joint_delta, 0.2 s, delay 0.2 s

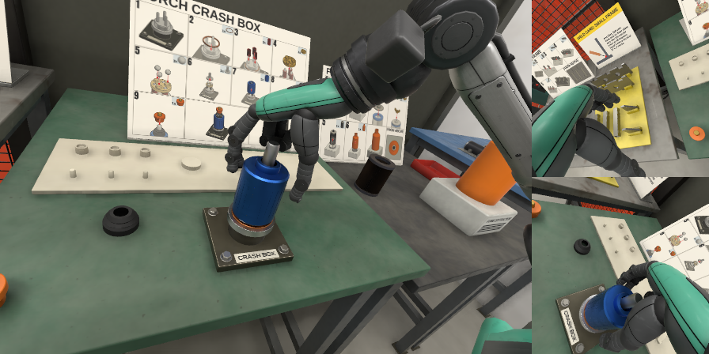R joints 103 92 -41 133 103 -84 23, 434 -272 111, -2 -2 -100, 93 36 -2, 74, tips 15 2 125, 24 91 126, 6 91 125, -10 40 65, -22 40 59. L joints 148 33 -64 100 92 -114 66, 468 83 285, 0 0 -100, -100 0 0, 96, tips 15 12 123, 21 -106 124, 4 -106 125, -13 -107 122, -28 -104 102. Torso joints 63. Base. Head -42 14. Camera 251 -63 274, 57 -65 -51, -61 -74 27

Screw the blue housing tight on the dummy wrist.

R466442484353714468001501t501500500i500500500m500500500r500500501l501499501 B500500500
